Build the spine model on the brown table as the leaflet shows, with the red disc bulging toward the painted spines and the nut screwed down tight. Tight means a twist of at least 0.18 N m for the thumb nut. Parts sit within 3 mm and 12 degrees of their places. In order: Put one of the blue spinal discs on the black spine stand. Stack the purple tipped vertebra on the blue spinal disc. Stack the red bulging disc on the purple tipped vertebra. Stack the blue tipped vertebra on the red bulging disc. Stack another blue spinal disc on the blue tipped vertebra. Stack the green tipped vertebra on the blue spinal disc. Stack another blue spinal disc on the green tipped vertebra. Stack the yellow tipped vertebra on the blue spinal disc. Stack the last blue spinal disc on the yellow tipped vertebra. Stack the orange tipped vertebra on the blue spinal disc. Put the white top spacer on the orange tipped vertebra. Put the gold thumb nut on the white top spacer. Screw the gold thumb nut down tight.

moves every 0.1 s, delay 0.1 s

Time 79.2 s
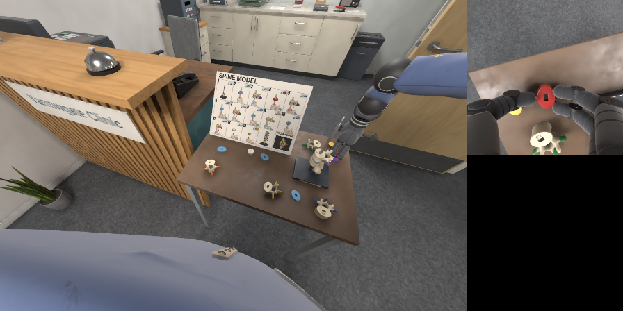C551 R617639365500600500438500422028t500472658i515523659m485524660e669513278

R499491500
R499493500
hold
R499498499
hold
hold
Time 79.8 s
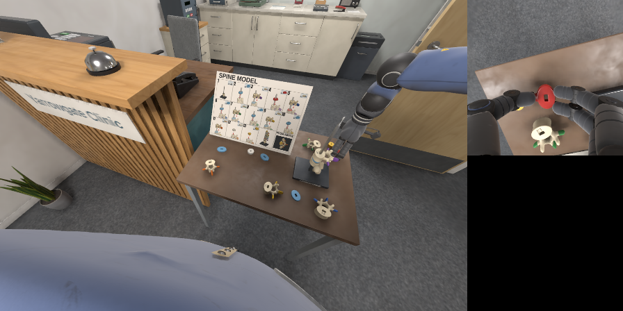C551 R617637365500600500438500422028t500472658i515523659m485524660e669512278

R499494500500502500500
R499488500500504500500
R498482499500505500500
R497477499500507500500
R498471499500509500500t500504499i500498500m500497499e497486495
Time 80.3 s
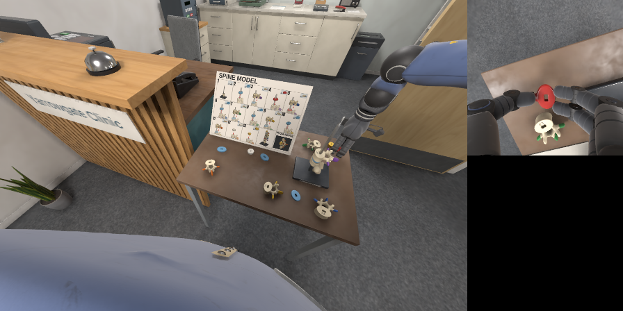C551 R617628365499600500430500428028t500472658i515523659m485524660e669509276

R498468499500510499500
R497466499499512499500e495480495
R497465499499513500500e491471494
R497464498500512500500e491472493
R496465498500513500500e495481493
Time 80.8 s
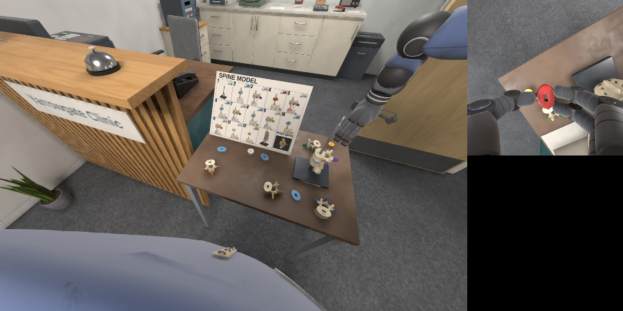C551 R616612364500600500417500444028t500473659i515523660m485524660e666495272

R495466498499514500500e494482494
R495466497499514500500e488473493
R494465497500514500500e489474492
R494465497500514500500e492480492
R494467496499515500500e488475492
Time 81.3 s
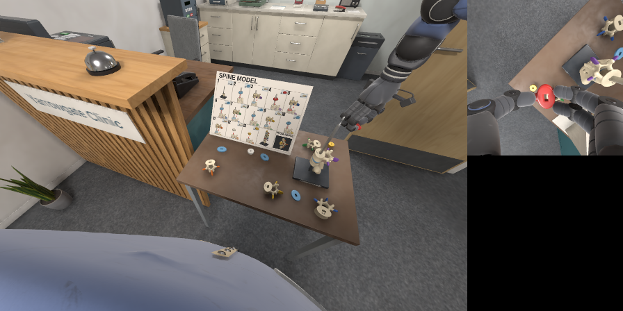C551 R614594363500600501405500468028t500473659i515523660m485524660e661482267

R493468495499515500500e487474492
R490467494500515500500e491481492
R489468494500514500500e493486492
R488468493500514500500e486477491
R486469492499514500500e484475490
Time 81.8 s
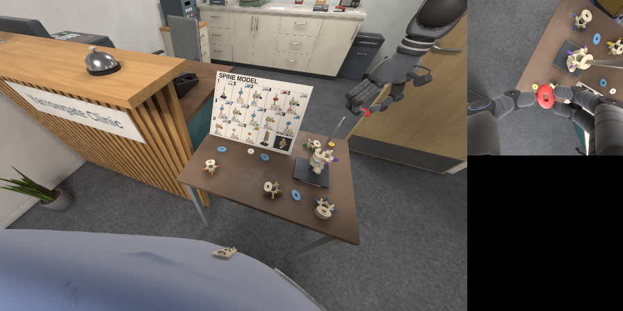C551 R610577360500600501400500496028t500473659i515523660m485524660e654469261

R482470490499514500500e489482492
R481474489500515500500e493488492
R480477487500516500500e488481490
R478481485499516500500e487481490
R474488484500515500500e493490495
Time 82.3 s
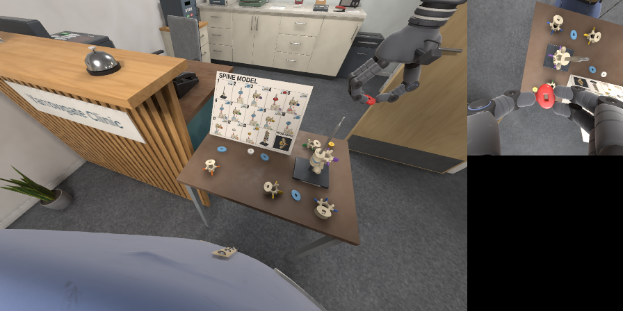C551 R599563353501600500404500528028t500473659i515523660m485524660e647458256

R472498483500514499500e498498499
R472503483500513498500e498499503
R473506483500511497500e496500506
R476508485499509497500e496500507
R480509488499506498500e497501508
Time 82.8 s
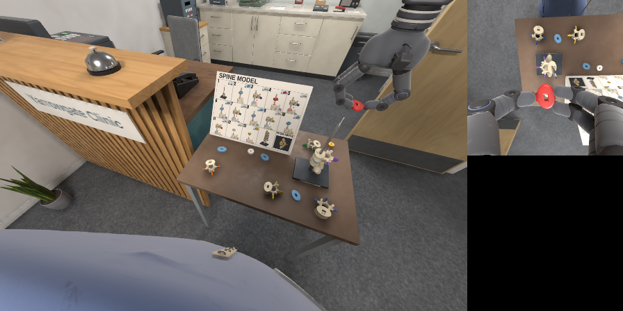C551 R586565345505600500412504547028t500473659i515523660m485524660e644456257

R486507491500504499500
R491504493500503499500
R494502495
hold
hold
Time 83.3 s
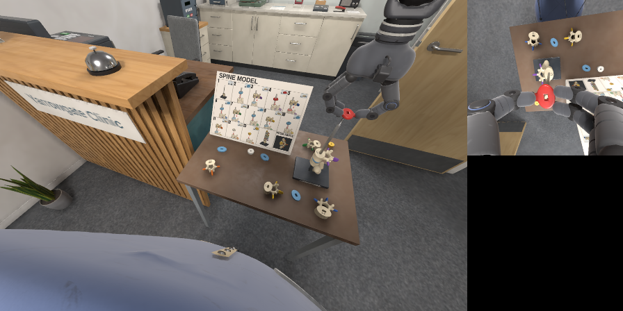C551 R582568342507600500414506551028t500473659i515523660m485524660e643456259

hold
R498499499
R497500499499499501500
R497501500
R498501500
hold
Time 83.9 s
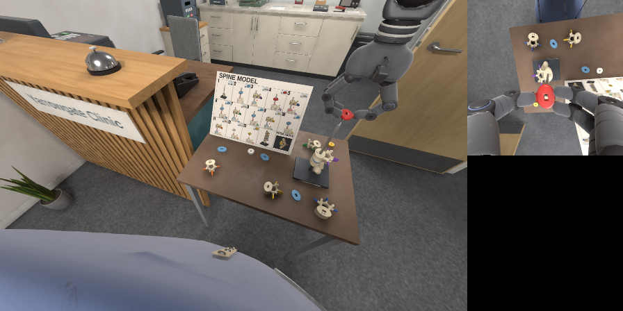C551 R581569342506600499414506550028t500473659i515523660m485524660e643456260

R498500499
R498501500
R499501500
R499501500
R498502500
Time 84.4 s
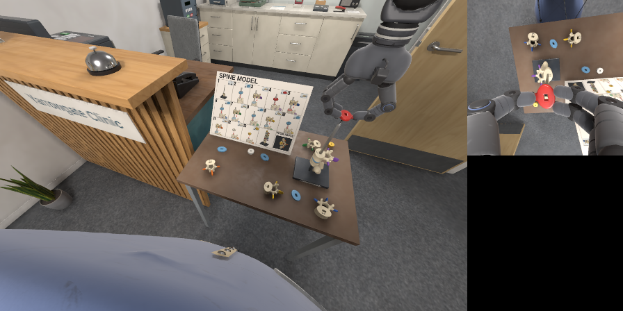C551 R581570342506600499414506550028t500473659i515523660m485524660e644457260

R498502499
R498502499
R498503499
R498504499
R499505500
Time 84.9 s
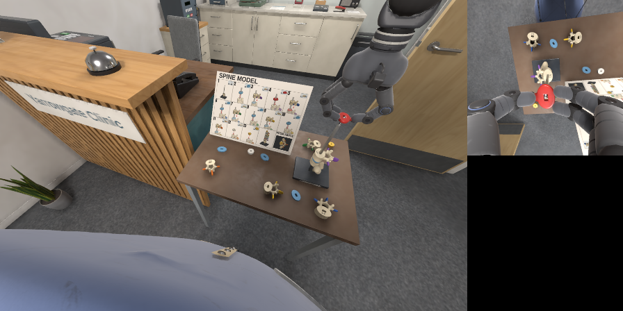C551 R581573342506600499414506550028t500473659i515523660m485524660e644458261

R499505500
R499505499
R499504498
R499503499
R499503500e500501501
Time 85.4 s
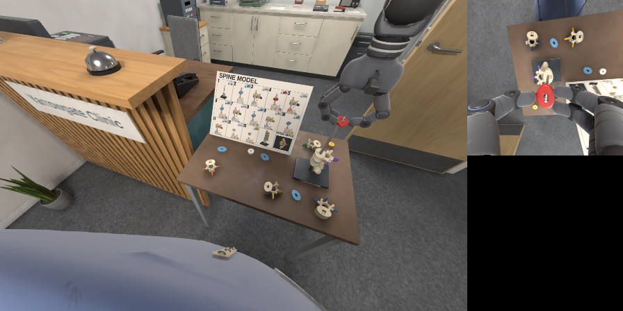C551 R582576342506600499414506550028t500473659i515523660m485524660e645460263

R498503500
R498503500
R499503499
R499504499
R498503500
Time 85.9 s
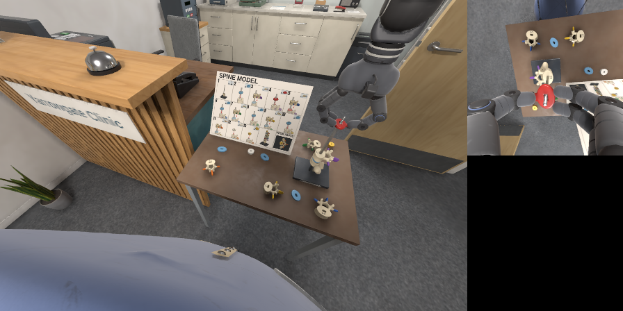C551 R581578342506600499413506550028t500473659i515523660m485524660e645460263

R498503500
R498503500
R498505500
R499505500
R499505500
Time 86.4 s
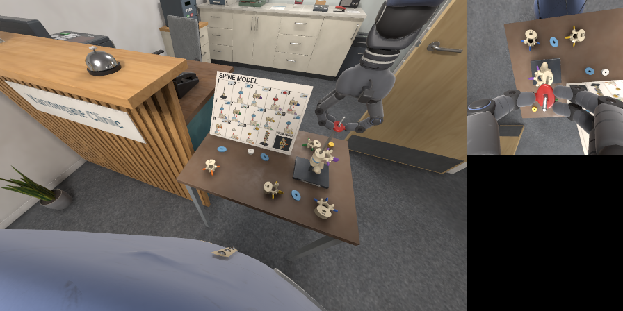C551 R581581342506600499413506550028t500473659i515523660m485524660e646462265

R498505500
R498505500
R498505499
R498497500
hold
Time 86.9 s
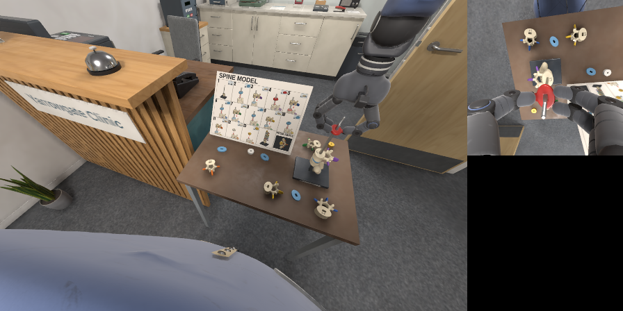C551 R581582342506600499414506550028t500472659i515523660m485523660e646463266

hold
Rt500505497i500499500
hold
hold
R499499499
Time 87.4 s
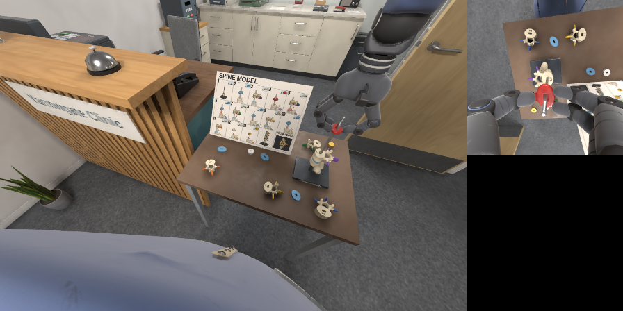C551 R581582342506600499414506550028t500472659i515523660m485523660e646463266

R499501499
R499503499
R499505499
R499505499
R499504499
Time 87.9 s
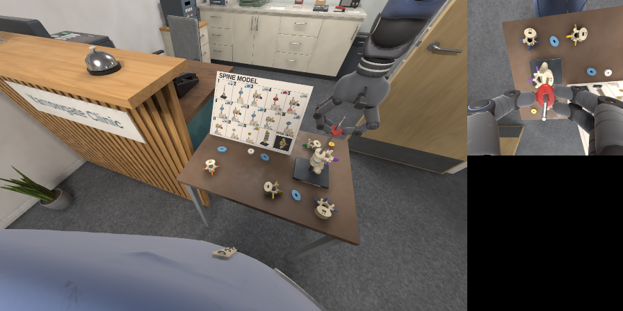C551 R582585342506600499414506550028t500473659i515523660m485524660e647464267

R499504499
R498505500
R498505500
R499504500
R499504500
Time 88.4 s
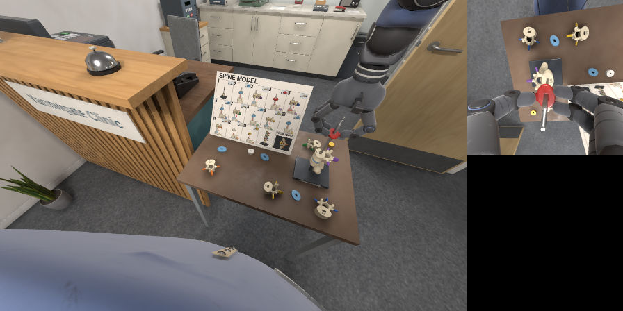C551 R582588342506600499414506550028t500473659i515523660m485524660e648466268

R498504499
R498504499
R499504499
R499504500
R499504500
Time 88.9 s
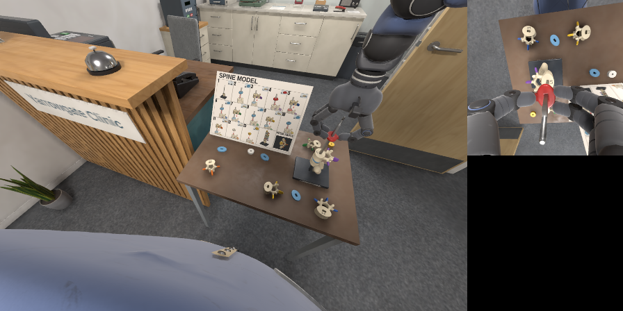C551 R581590342506600499413506550028t500473659i515523660m485524660e648467269

R499504500e500502502
R499504499
R499504499
R499504499
R499503500
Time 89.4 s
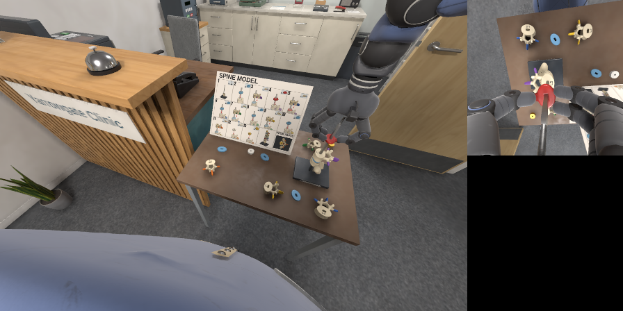C551 R582594342506600499414506550028t500473659i515523660m485524660e648468270

R499501500
hold
hold
Rt500502499i500499500m500498500
Rt500501500i500499500m500499500
Rt500499500i500501500m500501500
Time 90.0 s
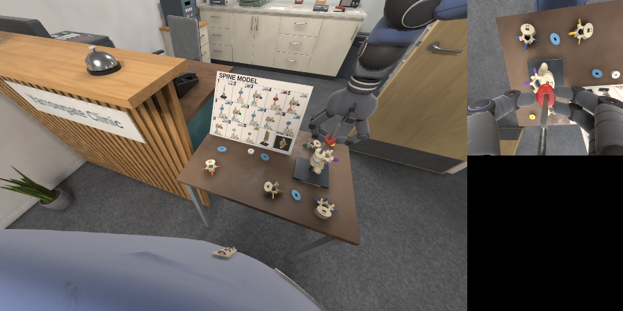C551 R582594342506600499414506550028t500473659i515523661m485524660e649469271

Rt500497500i500503500m500503500
Rt500496500i500504500m500504500
Rt500494500i500507500m500506500
Rt500496500
Rt500498500
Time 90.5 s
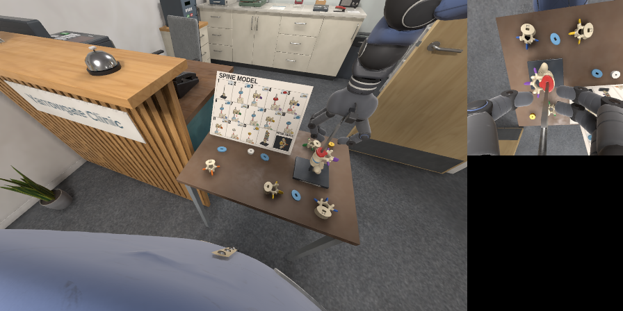C551 R582594342506600499414506550040t500467659i515530661m485530661e649469271

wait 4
Rt500499502i500502501m500502501
Rt500489511i500513511m500513511
Rt500470518i500534518m500534518
Rt500452516i500549515m500549515
Rt500460508i500543506m500543506
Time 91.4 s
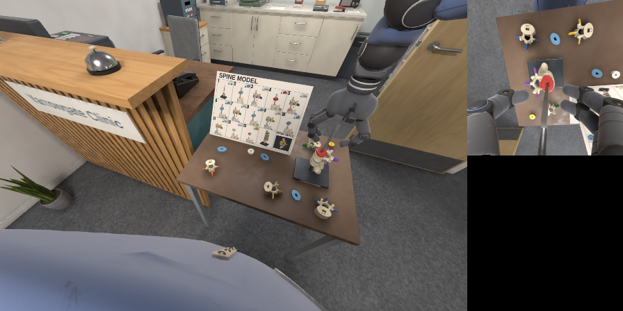C551 R582594342506600499414506550106t500437678i515565679m485565679e648469271

hold
Rt500487498m500510499
Rt500493498
Ri500501500
R498496499t500501500i500499500m500498500
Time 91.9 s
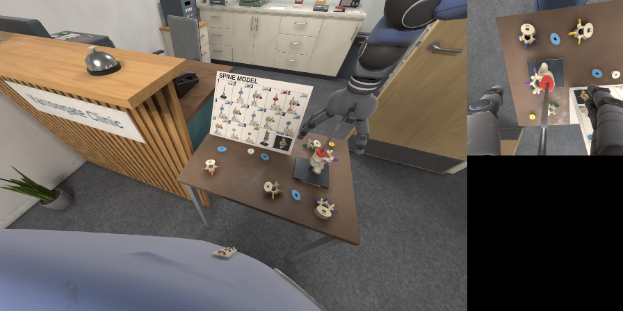C551 R582594342506600499414506550152t500409677i515590678m485591678e648469271

R498491499500499500500t500504501i500496501m500496501
R499484499500497501500t500501500i500499500m500500499
R499477500500496502500t500502501i500499501m500499501
R499471500500494502500t500500499i500500499m500499499e500489484
R498465500500492502500t500503499i500497499m500496500e497485482
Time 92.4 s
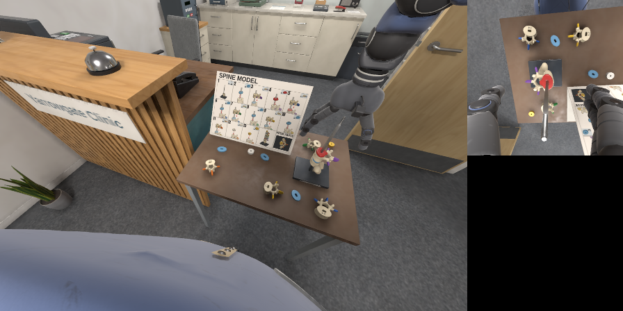C551 R582585342503600499410503544152t500412678i515588679m485588679e648465265

R498463499500489502500t500509499i500490499m500490499e498486481
R499464498500485501500t500505500i500501500m500500499e498487481
R500468497500483501500t500503501i500499501m500498501e497488483
R500473495499482501500t500502500i500496500m500495500e498490484
R500477493499481500500t500509499i500490499m500488500e498491485
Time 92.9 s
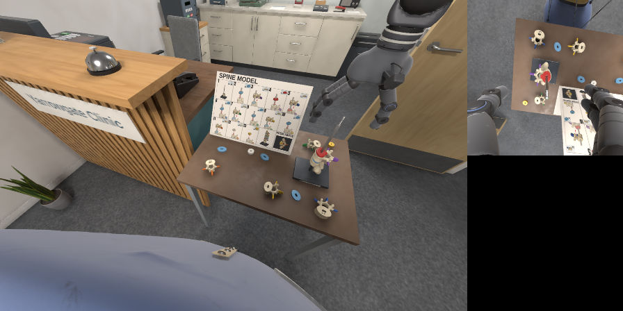C551 R582568341501600500402501521143t500418678i515584679m485583679e647457255

R501481492500481500500t500509499i500491499m500490499e499493485
R501483491500482500500t500508499i500490499m500497499e501494485
R501486491500482500500t500505500i500496500m500496500e501495486
R501489491500482500500t500505500i500495500m500495500e501496487
R501493490499482500500t500501500i500495500e502497489
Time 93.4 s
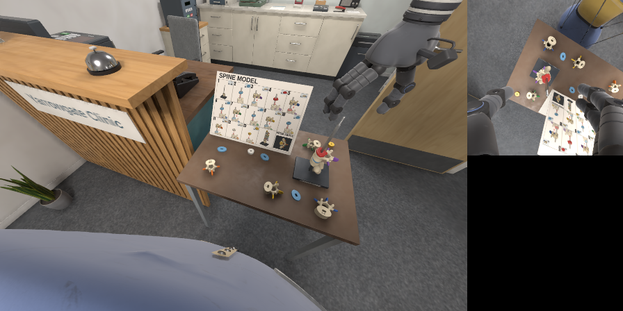C551 R583559337500600501401500485118t500430677i515570678m485570678e646453247

R501495489500482500500t500505500m500495500e503499489
R501498488500481500500t500501500i500495500m500495500e506501488
R501500486501481500500t500507500i500495500m500495500e508503486
R501502484501482501500t500502500i500495500m500495500e511505483
R502503483502482501500t500508500i500495500m500495500e513507481
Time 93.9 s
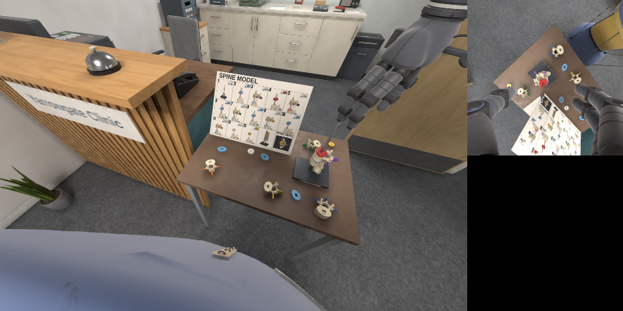C551 R584559329499600501414500448103t500436677i515562678m485562678e649453239

R502504482502482502500t500501500i500495500m500495500e516510479
R502505481502482502500t500507500i500495500m500495500
R502506480503482502500t500501500i500495500m500495500
R501506481503482503500t500507500i500495500m500495500
R502506481502483504500t500502500i500495500m500496500
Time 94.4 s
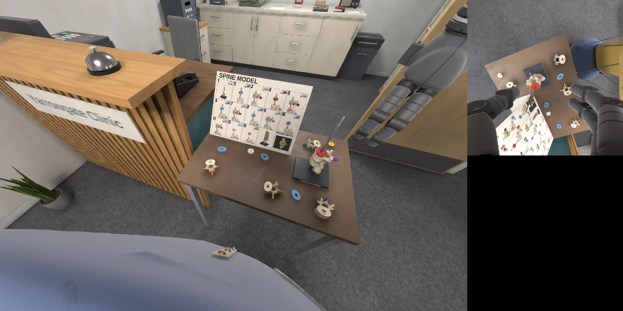C551 R586562320494600506437500422090t500442677i515555678m485555678e658459227

R502507481502483504500t500502500i500495500m500495500e519518475
R500509482502482504500t500502500i500496500e518518477
R499509483502482504500t500503500i500496500m500495500e518520480
R499510484501482505500t500504500i500497500e518521483
R498510485501482505500t500504500i500496500m500496500
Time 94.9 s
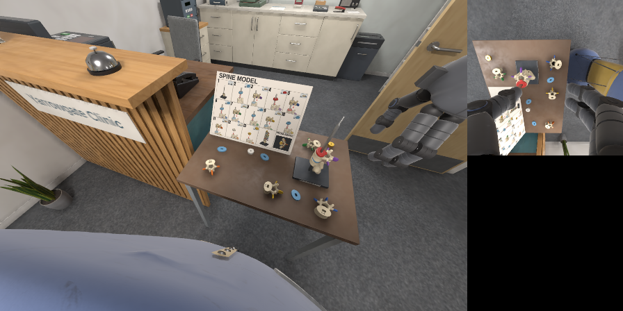C551 R587567311485599506464500407081t500446677i515549678m485549678e666469217

R497510487501482504500t500504500
R496510488501482504500t500505500m500498500
R495511491500482504500t500501500
R495512492500482504500t500504499i500496500m500496500e505510501
R494513493500482504500t500501500i500499500m500499500
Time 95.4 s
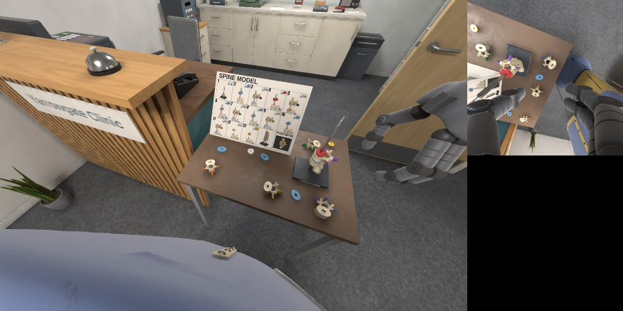C551 R585573305476597500498500400073t500451677i515546678m485546678e671476215

R493514494500482503500t500504500i500497500m500497500
R493517495499482503500t500501500i500499500m500499500
R493520496499482503500t500504500i500496500m500496500
R493522496499482503500t500501500i500499500m500499500e502506517
R494524496499482503500t500501500e501505520
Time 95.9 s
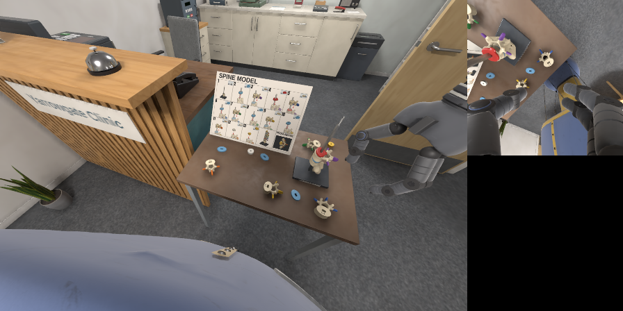C551 R582585301471595489536500407064t500455677i515542678m485542678e672478223

R494526496499482503500m500501500e501507523
R495529496498482503500e500508527
R496533497498482503500e499509531
R496535498498483503500e498510534
R497536498498485502500e498512534
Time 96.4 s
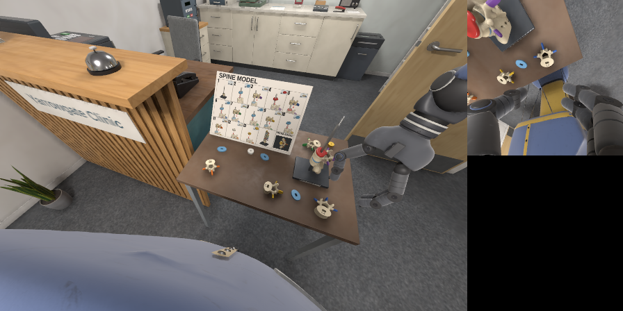C551 R580602300471592475565500424065t500455677i515543678m485543678e671482240

R498537498499487502500e497515533
R498538499499489501500e499517532
R498536500499492501500e502522529
R498531500499495501500e507530522
R499524499500497500500e511532514
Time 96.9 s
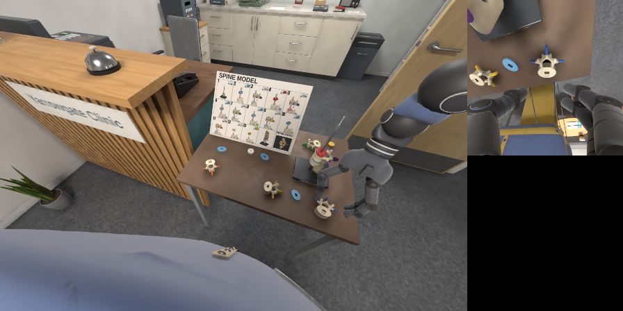C551 R579622299474591467578500438065t500455677i515543678m485543678e671492257

R499516498500498500500e510527508
R498509499e507520504
R498504499500499500500e507516500
Re505512499
hold
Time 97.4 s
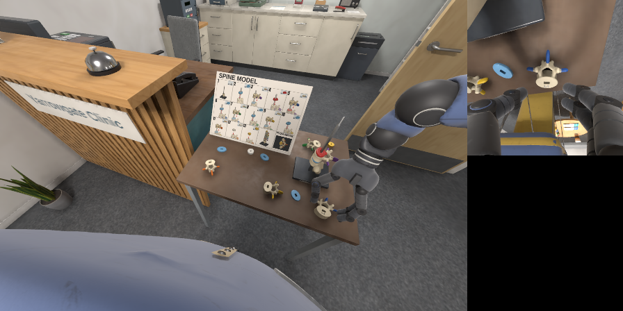C551 R579628299474590466580500440065t500455677i515543678m485543678e675502260

hold
hold
R498503500t500502500i500499500m500499500
R498508500t500504500i500497500m500497500
R499513499t500501500i500499500m500499500
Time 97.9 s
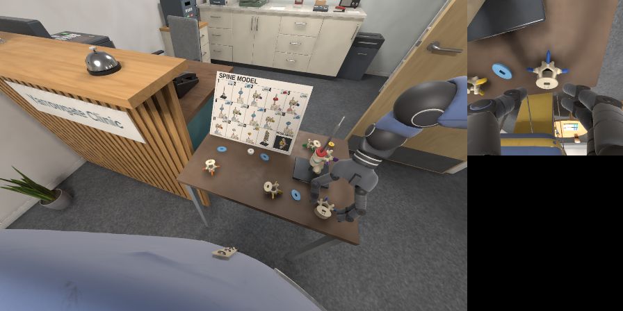C551 R579630299474590466580500440062t500457677i515542678m485542678e675504262

R500516499t500504500i500496500m500496500
R500514500501500499500t500501500i500499500m500499500
R499510500t500505499i500497499m500497499
R499504500t500501500i500499500m500499500
R499501500
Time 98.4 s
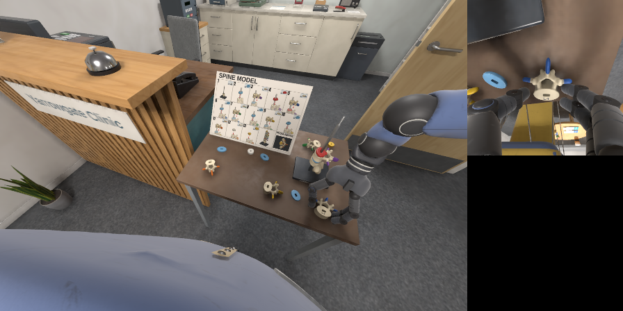C551 R579637299475591466580500440056t500460677i515539678m485539678e675508264

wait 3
Rt500505500i500495500m500495500
hold
Rt500505500i500495500m500495500
Rt500505500i500495500m500495500
Rt500505500i500495500m500495500
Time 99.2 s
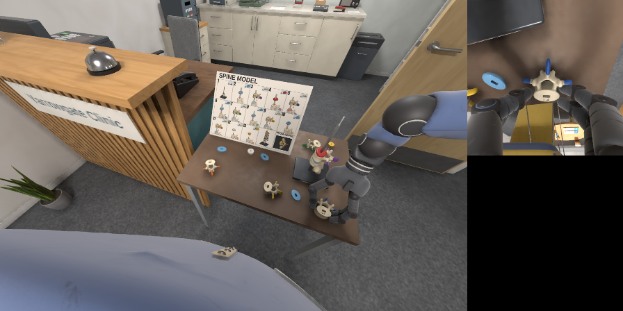C551 R579636299475591466580500440044t500466677i515533678m485533678e675508264

Rt500505500i500495500m500495500
Rt500500499i500500499m500495500
Rt500504499i500497499m500498499
Rt500508498i500494499m500496499
Rt500513497i500491499m500493498
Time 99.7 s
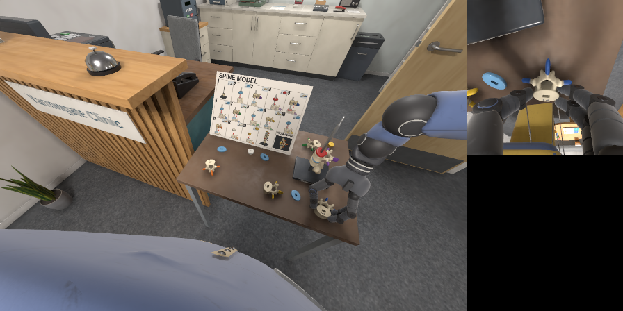C551 R579636299475591466580500440040t500469677i515531678m485530678e675508264

Rt500513497i500491498m500492498
Ri500490498m500491498
hold
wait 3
R499494499
R499489499500501500500
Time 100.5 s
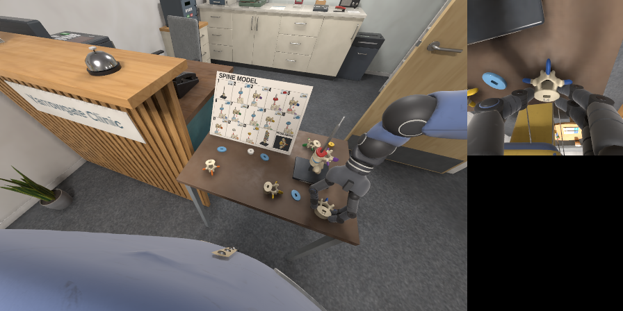C551 R579636299475591466580500440038t500469677i515531678m485530678e675508264

R499482499500502500500e502491488
R499476499500503500500e501487485
R498470500500504500500e502487482
R499467501500505500500e504487478
R499465500499507500500e505487475
